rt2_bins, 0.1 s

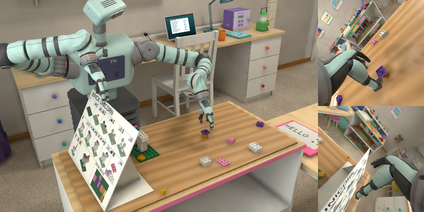R 515 -152 331, 3 0 -100, 100 0 3, 81, tips 13 -10 103, 18 89 104, 3 89 105. L 522 308 73, 2 -1 -100, -100 1 -2, 40, tips 14 -5 100, 12 -78 102, 5 -37 62. Base. Camera 1528 -441 797, -80 41 -45, 47 88 -4

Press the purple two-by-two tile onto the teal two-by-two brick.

0 128 128 128 128 128 128 0 128 128 128 128 128 128 128 128 128 128 128 128 128 128 128 78 129 129 128 128 128 128 128 128 128 128 128 128
